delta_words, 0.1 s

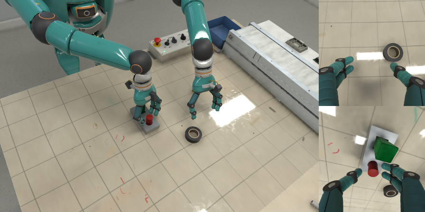R 30 714 507, 17 98 -13, 60 0 80, 44, tips 0 -31 146, 12 30 146, -12 30 147. L 242 709 544, 21 89 -40, -88 0 -48, 83, tips 0 51 146, 12 -50 147, -12 -50 146. Camera 774, 8 79 61, 100 -10 0

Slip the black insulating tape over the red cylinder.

R left 1 up 25 near 1 open 1t500500500i500500500m500500499 L right 0 tipaway 0 open 1t500500500i500500500m500500500
